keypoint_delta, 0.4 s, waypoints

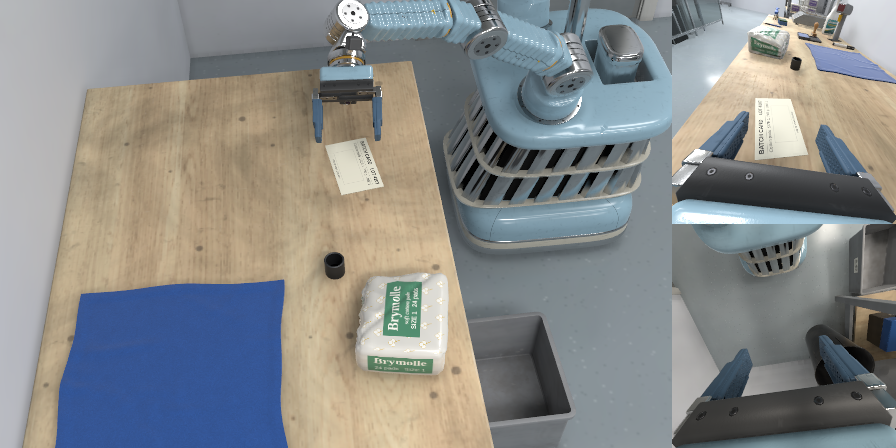R 67 1072 1731, 0 100 0, 8 0 -100, 94. L -30 1033 1105, -1 38 -92, -100 0 1, 94. Camera 1971, -4 76 65, 100 5 0

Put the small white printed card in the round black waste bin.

R500500500500500500500500500 L485525512522493486521495509
